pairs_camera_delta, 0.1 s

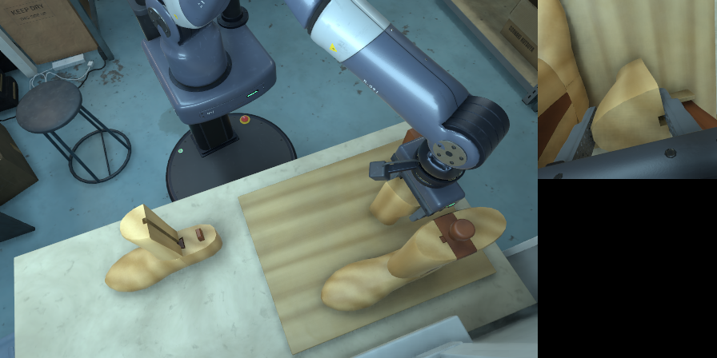R 248 33 611, 4 40 92, -38 -84 38, 66. Base. Camera 708, -7 -44 -90

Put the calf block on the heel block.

position x=-1 y=-2 z=-2 rotation rx=-0.1 ry=-0.1 rz=+0.0 grip=-10 | base forward=+0 left=+0 turn_left=+0.0
